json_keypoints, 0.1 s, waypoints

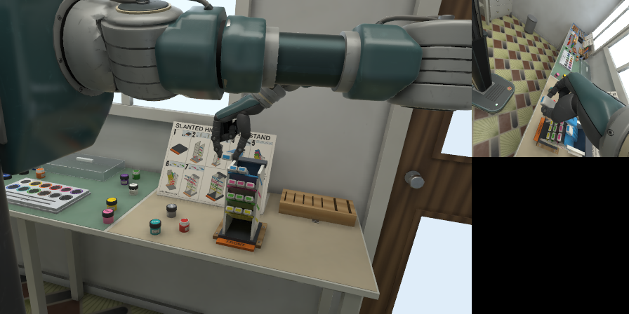R 338 -208 329, -8 1 -100, 0 100 1, 10, tips 17 29 124, 17 63 125, 7 45 63, -10 43 56, -22 42 51. Base. Camera -306 -369 542, 93 20 -32, 24 -97 8
{"arm": {"points": [347.5, -209.0, 448.7, 337.6, -223.1, 329.0, 337.4, -193.0, 329.3], "thumb": [17.2, 28.9, 124.3], "index": [16.7, 62.8, 125.4], "middle": [6.7, 45.1, 62.8], "ring": [-9.9, 43.1, 55.8], "little": [-21.8, 42.1, 50.7]}, "base": [0.0, 0.0, 0.000]}

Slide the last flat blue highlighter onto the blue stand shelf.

{"arm": {"points": [419.1, -241.5, 439.1, 368.3, -251.9, 330.4, 368.1, -231.9, 330.4], "thumb": [19.6, 50.9, 117.2], "index": [19.2, 42.0, 117.4], "middle": [6.7, 45.2, 62.8], "ring": [-10.0, 43.4, 55.7], "little": [-21.1, 41.1, 51.5]}, "base": [0.2, 0.0, 0.000]}
